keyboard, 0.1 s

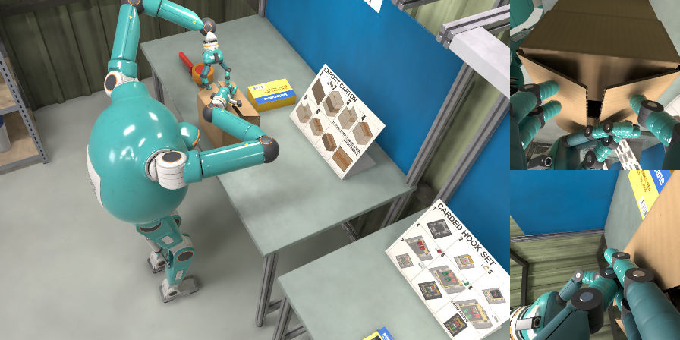R -18 1319 1503, 31 20 93, -6 98 -18, 0, tips 0 22 143, 12 18 157, -12 16 157. L -81 1344 1536, 20 86 -47, 87 7 49, 71, tips 0 45 146, 12 -44 146, -12 -43 146. Base. Camera 1571, 5 78 62, 100 -6 0

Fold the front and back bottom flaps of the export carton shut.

R> f1 w1 index 0 -2 0 L> a1 r4 w3 z21 thumb 0 4 0 index 0 -3 0 middle 0 -4 0
